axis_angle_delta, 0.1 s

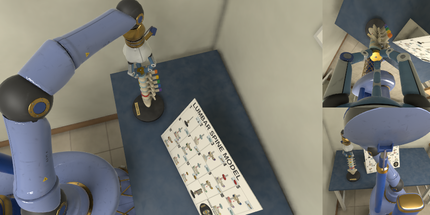R 411 380 335, 0 0 -100, 19 -98 0, 21, tips 0 -19 145, 15 9 145, -15 12 145. Base. Camera 389 -92 1001, 8 41 -91, 97 -25 -3

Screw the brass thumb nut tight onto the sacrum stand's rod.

position: -0.2 0.1 0.0; rotation: 0.00 0.00 -1.00 3.5; gripper: 0.6; thumb: 0.0 1.1 -0.5; index: -1.9 -0.3 -0.9; middle: 1.0 -2.1 -1.0
base: 0.0 0.0 0.0
